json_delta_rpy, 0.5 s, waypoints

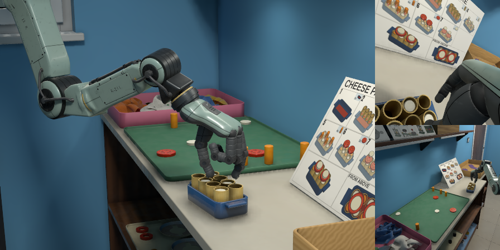R 229 -581 102, 1 -3 -100, 47 -88 3, 21, tips 20 28 148, 20 85 150, 8 52 89, -13 48 80. Base. Camera -686 -1455 501, 66 71 -23, 73 -68 -2

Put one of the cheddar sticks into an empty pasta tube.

{"arm": {"position": {"x": 154.1, "y": 104.6, "z": 3.1}, "rotation": {"roll": 1.0, "pitch": 0.6, "yaw": 2.4}, "thumb": {"thumb_x": -0.1, "thumb_y": -0.3, "thumb_z": 0.0}, "index": {"index_x": 0.5, "index_y": 0.1, "index_z": -0.2}, "middle": {"middle_x": 0.0, "middle_y": 0.2, "middle_z": 0.3}, "ring": {"ring_x": 0.0, "ring_y": 0.0, "ring_z": 0.2}}}
